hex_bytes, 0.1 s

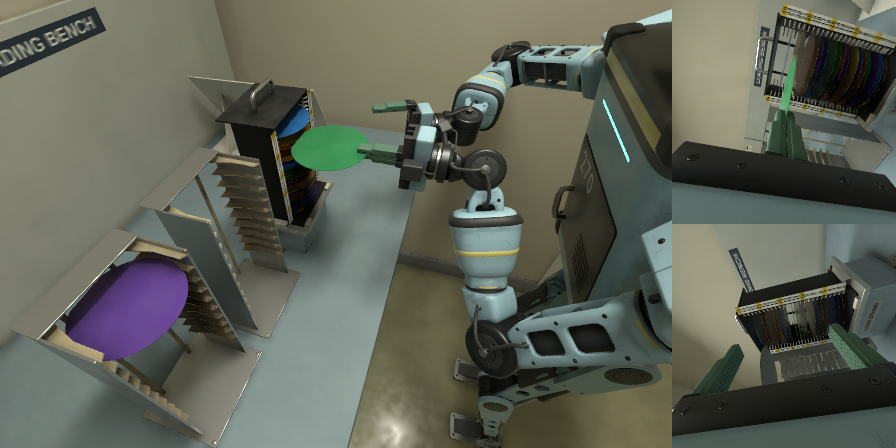R 77 434 695, -100 0 -6, 0 100 0, 110. L 37 368 528, -95 0 32, 0 100 0, 0. Base. Camera 694, -3 73 68, 100 4 0

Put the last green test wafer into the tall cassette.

8008008008008008000008A780A87B800800800FFF800800800
